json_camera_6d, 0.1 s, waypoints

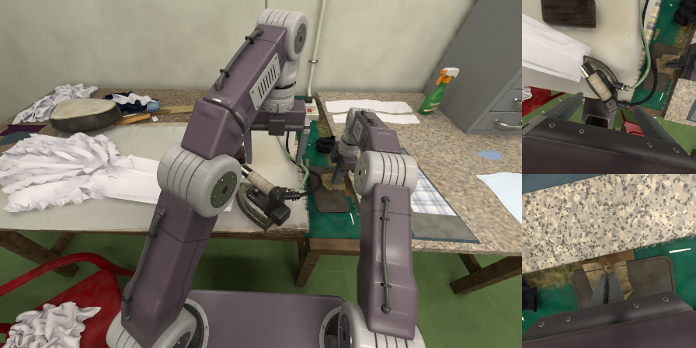R 284 22 792, 0 68 73, 0 73 -68, 6. L 32 -40 521, 0 68 73, 100 3 -3, 110. Camera 585, 0 -68 -73
{"right": {"position": [0.284, 0.022, 0.792], "rotation": [1.000, 0.002, 0.001, -0.001, 0.733, -0.680], "gripper": 0.006}, "left": {"position": [0.032, -0.040, 0.521], "rotation": [0.042, -0.730, 0.682, 0.999, 0.031, -0.029], "gripper": 0.110}}

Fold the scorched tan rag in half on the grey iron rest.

{"right": {"position": [0.284, 0.022, 0.792], "rotation": [1.000, 0.002, 0.001, -0.001, 0.732, -0.681], "gripper": 0.000}, "left": {"position": [0.033, -0.040, 0.522], "rotation": [0.042, -0.730, 0.682, 0.999, 0.030, -0.029], "gripper": 0.110}}
